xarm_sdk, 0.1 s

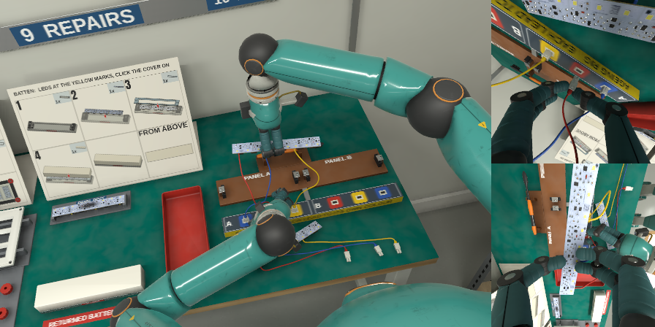R 540 92 215, 1 0 -100, -100 -5 -1, 12, tips 0 -18 130, 12 11 129, -12 9 131. L 487 114 67, 72 -5 -69, -31 87 -38, 12, tips 0 6 142, 12 -14 142, -12 -32 147. Base. Camera -82 176 910, 65 -3 -76, -17 -98 -10
right.set_servo_cartesian([539.9, 91.7, 215.1, -179.7, 0.1, -87.3])
right.set_gripper_position(79)
right.move_thumb(0.0, -18.5, 129.8)
right.move_index(11.5, 11.4, 129.1)
right.move_middle(-11.5, 9.4, 131.1)
left.set_servo_cartesian([487.5, 113.8, 67.2, -151.3, 37.8, -141.8])
left.set_gripper_position(82)
left.move_thumb(0.0, 6.4, 142.5)
left.move_index(11.5, -13.6, 141.7)
left.move_middle(-11.5, -32.1, 147.3)
base.move(0.0, 0.0, 0.0)

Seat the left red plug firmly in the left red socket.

right.set_servo_cartesian([539.8, 91.9, 215.0, -179.7, 0.2, -87.3])
right.set_gripper_position(4)
right.move_thumb(0.0, -15.1, 128.1)
right.move_index(11.5, 11.7, 129.3)
right.move_middle(-11.5, 4.9, 128.9)
left.set_servo_cartesian([494.7, 112.7, 65.7, -150.2, 39.0, -139.0])
left.set_gripper_position(3)
left.move_thumb(0.0, 0.2, 139.1)
left.move_index(11.5, -4.3, 138.3)
left.move_middle(-11.5, -31.8, 147.2)
base.move(-0.1, 0.0, 0.0)
